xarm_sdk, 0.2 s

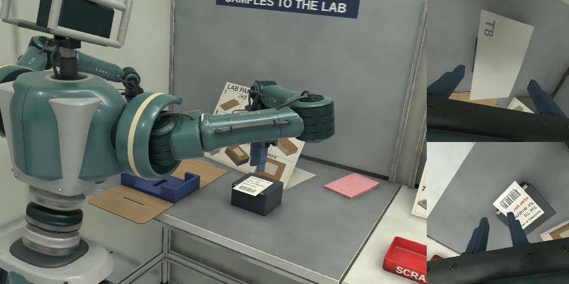R 421 -303 166, 0 1 -100, 64 77 0, 32. L 630 235 113, 34 -3 -94, 94 -8 34, 110. Base. Camera -711 -726 665, 84 42 -34, 46 -88 6
right.set_servo_cartesian([421.3, -303.1, 166.4, 179.9, -0.3, 140.2])
right.set_gripper_position(251)
left.set_servo_cartesian([629.9, 234.6, 112.6, 160.0, 0.2, 85.2])
left.set_gripper_position(850)
base.move(0.0, 0.0, 0.0)

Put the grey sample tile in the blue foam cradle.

right.set_servo_cartesian([421.5, -302.8, 166.1, 179.9, -0.3, 140.3])
left.set_servo_cartesian([634.5, 237.8, 97.2, 160.0, 0.2, 85.1])
base.move(-0.3, -0.2, 0.0)
